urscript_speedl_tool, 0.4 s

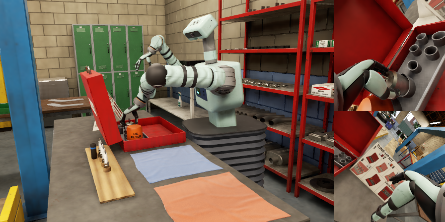R -149 113 1756, 0 100 0, -98 0 -18, 81, tips 13 -10 103, 18 89 104, 3 90 105. L -197 365 1293, 1 100 -2, 99 -1 12, 43, tips 12 -14 105, 17 -72 108, 4 -69 106. Base. Camera 448, -1 22 97, 100 3 0

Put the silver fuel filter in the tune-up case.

speedl(in_tool([0.000, 0.000, 0.000, 0.00, 0.00, 0.00]), a=5) # right
rq_move(0) # right
set_thumb([0.000, 0.000, 0.000]) # right
set_index([0.000, 0.000, 0.000]) # right
set_middle([0.000, 0.000, 0.000]) # right
speedl(in_tool([0.002, 0.000, 0.034, 0.00, 0.00, 0.00]), a=5) # left
rq_move(165) # left
set_thumb([0.000, 0.000, 0.000]) # left
set_index([0.000, 0.000, 0.000]) # left
set_middle([0.000, 0.000, 0.000]) # left
set_base([0.000, 0.000, 0.000])
